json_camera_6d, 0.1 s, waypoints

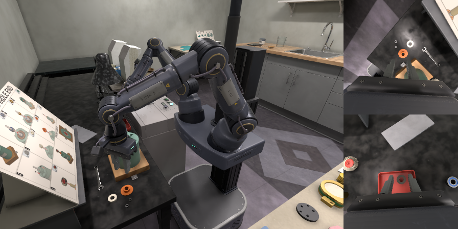R -337 35 1062, -47 86 19, -48 -43 76, 40. L -171 183 613, 0 87 49, -93 -18 33, 32. Base. Camera 1366, 0 -87 -49
{"right": {"position": [-0.337, 0.035, 1.062], "rotation": [-0.739, -0.272, -0.617, -0.480, -0.429, 0.765], "gripper": 0.040}, "left": {"position": [-0.171, 0.183, 0.613], "rotation": [-0.378, 0.454, -0.807, -0.926, -0.183, 0.331], "gripper": 0.032}, "base": [0.000, 0.000, 0.000]}

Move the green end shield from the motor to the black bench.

{"right": {"position": [-0.337, 0.035, 1.062], "rotation": [-0.734, -0.272, -0.622, -0.485, -0.432, 0.761], "gripper": 0.040}, "left": {"position": [-0.176, 0.138, 0.614], "rotation": [-0.526, 0.425, -0.737, -0.851, -0.256, 0.459], "gripper": 0.066}, "base": [0.000, -0.001, 0.000]}
